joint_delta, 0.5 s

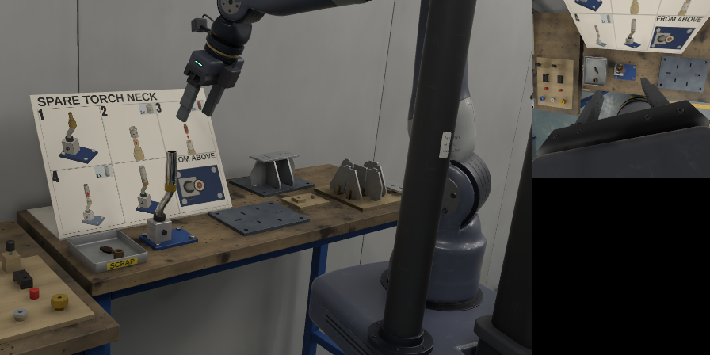R joints -35 17 87 0 53 1, 455 278 279, 32 22 -92, 57 -82 -1, 70. Torso joints 542. Base. Camera -654 675 513, 86 -43 -29, -43 -90 8

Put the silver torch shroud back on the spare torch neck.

R500492502500509500500 B500500500
